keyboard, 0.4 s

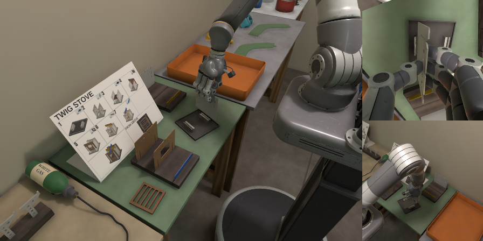R 113 654 874, -14 99 -10, -78 -17 -61, 0, tips 0 -10 175, 30 10 177, 0 10 177, -30 10 177. Base. Camera 810, 0 68 73, 100 1 0

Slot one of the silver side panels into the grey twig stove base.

> f11 w3
